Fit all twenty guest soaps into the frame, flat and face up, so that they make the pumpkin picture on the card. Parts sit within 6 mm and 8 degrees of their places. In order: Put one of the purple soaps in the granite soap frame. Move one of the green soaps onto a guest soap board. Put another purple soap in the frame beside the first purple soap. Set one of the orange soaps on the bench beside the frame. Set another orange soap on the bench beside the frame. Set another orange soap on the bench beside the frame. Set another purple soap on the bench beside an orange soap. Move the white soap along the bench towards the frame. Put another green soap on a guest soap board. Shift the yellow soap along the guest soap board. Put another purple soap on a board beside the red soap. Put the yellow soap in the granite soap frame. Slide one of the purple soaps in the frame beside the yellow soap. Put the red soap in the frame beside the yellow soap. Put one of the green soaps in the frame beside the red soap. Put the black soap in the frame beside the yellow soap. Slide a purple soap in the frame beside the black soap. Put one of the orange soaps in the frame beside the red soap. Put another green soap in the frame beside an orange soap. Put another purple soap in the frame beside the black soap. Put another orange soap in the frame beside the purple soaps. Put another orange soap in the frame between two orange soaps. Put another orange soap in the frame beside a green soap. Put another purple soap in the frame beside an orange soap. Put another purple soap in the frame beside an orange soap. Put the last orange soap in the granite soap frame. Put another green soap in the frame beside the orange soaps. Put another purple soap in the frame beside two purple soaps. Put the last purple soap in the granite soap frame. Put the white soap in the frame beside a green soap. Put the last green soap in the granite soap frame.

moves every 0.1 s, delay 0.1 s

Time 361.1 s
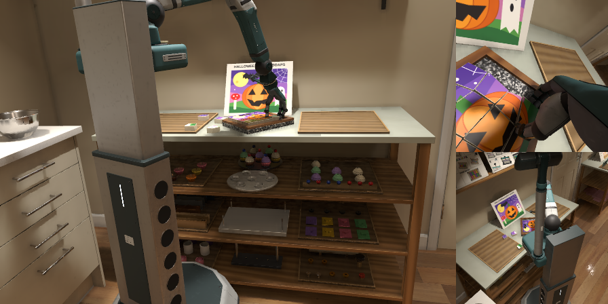C518 R551588651476597495587524542049t515513625i521577625m504577625e506453615

Rt500496500
Rt500499500
Ri500501500
hold
R500494500
R500487500
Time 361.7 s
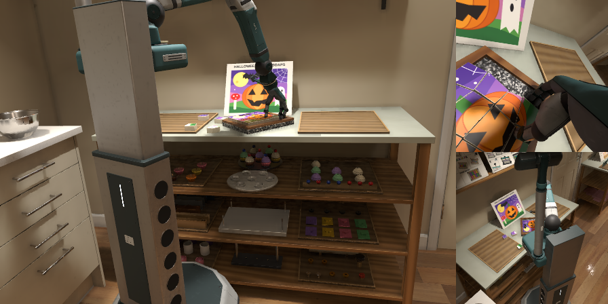C518 R551589651476597495587524542060t515509625i521584625m504584625e506453615

R499477500499499500500
R496471502498496500500
R489479508495487501500t500504500i500497500m500498500
R480492513491477501500t500503500m500497500
R471499519487466501500t500504500m500498500
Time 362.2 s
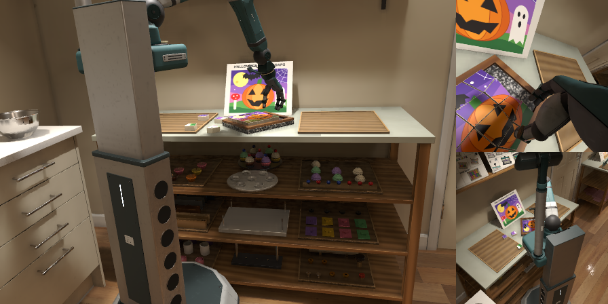C518 R547578652477596487581527553057t515511625i521583625m504583625e502444615

R463501524485458502500t500499500
R459501526485453503500t500501500
R458500525485451503500t500500499
R457500524487451503500t500501500
R457500523488451504500
